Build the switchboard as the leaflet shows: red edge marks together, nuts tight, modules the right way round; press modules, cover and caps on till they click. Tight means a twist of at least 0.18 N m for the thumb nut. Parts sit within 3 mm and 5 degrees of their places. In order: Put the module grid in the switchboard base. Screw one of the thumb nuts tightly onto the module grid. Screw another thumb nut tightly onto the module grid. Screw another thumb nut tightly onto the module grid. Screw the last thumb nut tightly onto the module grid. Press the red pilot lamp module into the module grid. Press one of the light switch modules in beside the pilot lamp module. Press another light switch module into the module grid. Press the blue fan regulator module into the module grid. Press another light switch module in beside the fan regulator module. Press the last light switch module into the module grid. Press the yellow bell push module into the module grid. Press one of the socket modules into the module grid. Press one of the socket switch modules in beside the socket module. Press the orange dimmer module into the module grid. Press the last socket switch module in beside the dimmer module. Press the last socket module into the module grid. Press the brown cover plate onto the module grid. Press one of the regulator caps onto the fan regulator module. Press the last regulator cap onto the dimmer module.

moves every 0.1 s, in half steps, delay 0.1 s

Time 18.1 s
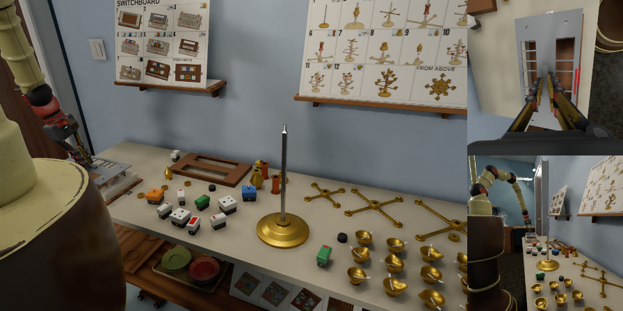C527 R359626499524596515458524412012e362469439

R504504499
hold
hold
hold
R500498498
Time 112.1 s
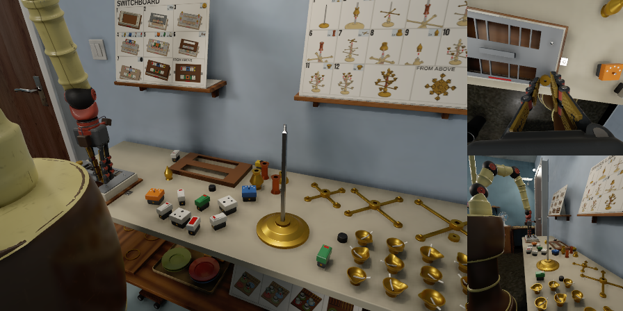C527 R382628478501600500597499475024e386462438

hold
hold
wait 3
R503496496
hold
hold
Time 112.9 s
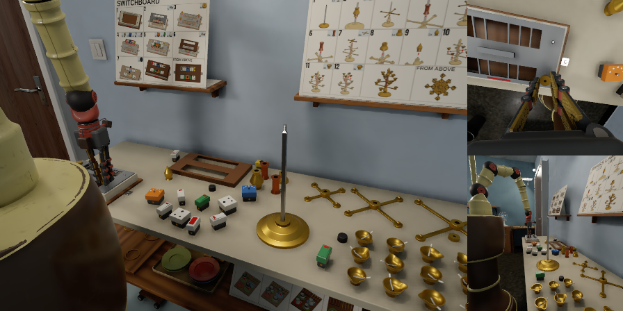C527 R382629477500600499597500476024e386463438

R502496498
hold
hold
R501498496502500500500
R503500496
R503504496
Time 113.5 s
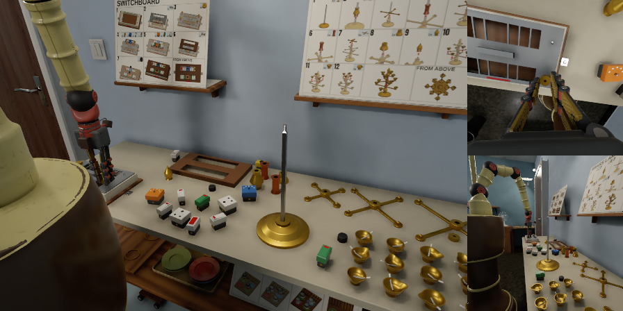C527 R382629477500600500597500476024e386463438

R502508498
R502508498
R502506500
R502504498
hold
